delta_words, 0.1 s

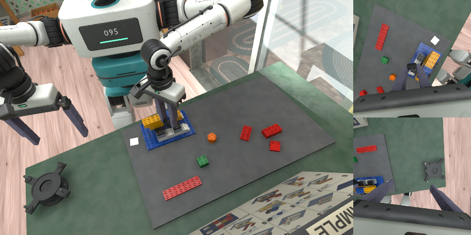R -379 482 356, 0 100 0, -99 0 -13, 128. L -87 583 466, 0 100 -2, -82 1 57, 31. Base. Camera 718, -8 77 63, 99 10 0

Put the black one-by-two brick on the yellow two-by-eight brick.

R right 0 tipaway 0 L right 21 away 48 tipaway 1 cw 22 close 10 B500500500
